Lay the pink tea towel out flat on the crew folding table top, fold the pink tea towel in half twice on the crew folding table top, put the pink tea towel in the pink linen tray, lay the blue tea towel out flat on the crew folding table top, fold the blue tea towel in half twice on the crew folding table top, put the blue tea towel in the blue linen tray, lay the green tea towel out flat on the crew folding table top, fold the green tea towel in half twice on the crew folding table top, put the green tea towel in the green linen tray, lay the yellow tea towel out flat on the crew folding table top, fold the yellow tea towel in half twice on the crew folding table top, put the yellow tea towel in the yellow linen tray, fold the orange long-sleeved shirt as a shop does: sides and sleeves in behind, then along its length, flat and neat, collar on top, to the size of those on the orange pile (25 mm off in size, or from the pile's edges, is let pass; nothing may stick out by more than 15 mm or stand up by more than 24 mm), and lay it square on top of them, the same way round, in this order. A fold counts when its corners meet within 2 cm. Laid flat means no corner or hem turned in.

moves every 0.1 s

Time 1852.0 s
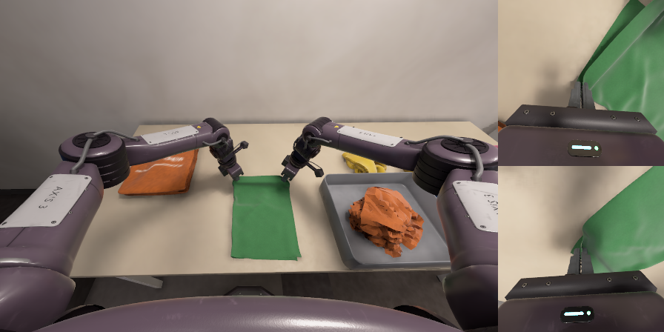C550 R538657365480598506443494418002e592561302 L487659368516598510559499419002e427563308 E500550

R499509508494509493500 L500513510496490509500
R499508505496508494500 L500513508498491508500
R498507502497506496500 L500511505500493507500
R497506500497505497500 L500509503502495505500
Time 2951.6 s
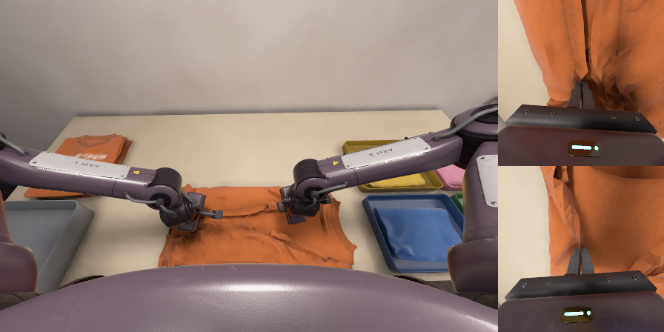C555 R532654316500594534521533408004e594551302 L456654311499594534480534408002e388551292 E500555

hold
R498500499
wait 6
R499500498
R499500497 L497501498
R498501495 L497501496
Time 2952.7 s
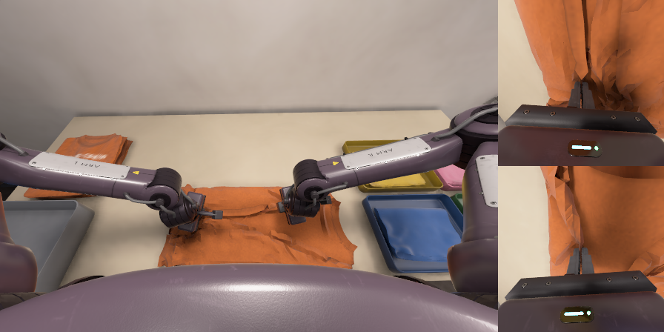C555 R532653316500594534521533408004e594551302 L456654311499594534480534408002e388551292 E500555

R498501493 L498501494
R498501491 L498501493
R498501491 L497501493e504505504
R498502491 L497503493e503508503
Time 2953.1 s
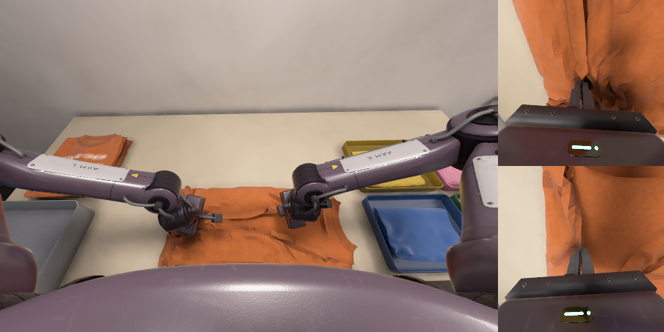C555 R532654313500594534521533408004e594552302 L456654309499594535480534408002e387552291 E500555

R497503492 L498504494e505508505
R498504493 L498505495e507507507
R499504493 L498505495
R499503494 L497504496
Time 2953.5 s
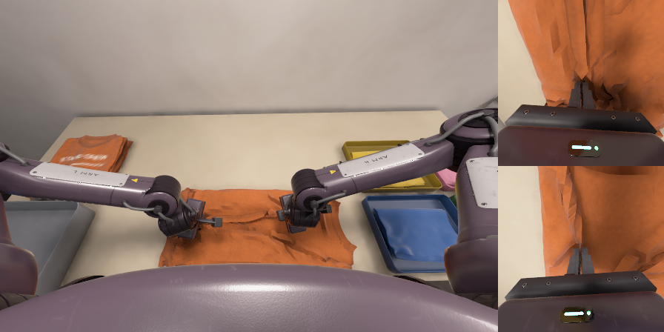C555 R532656310500594534521533408004e593554303 L456656306499594534480534408002e386556290 E500555

R498502496 L497503497
R498501498
hold
hold
R499500499500500500522 L498502499500500500522
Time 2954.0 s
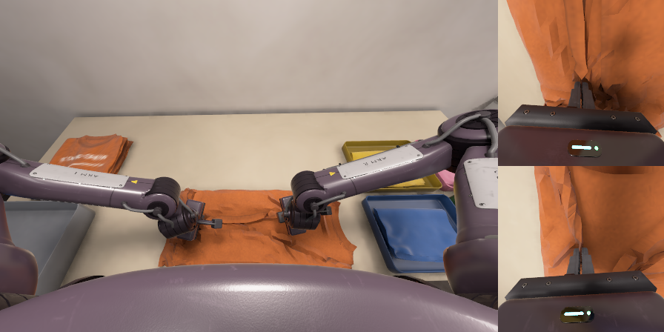C555 R532657310500594534521533408004e593554303 L456656306499594534480534408002e386556290 E500555

hold
hold
L497502500
hold
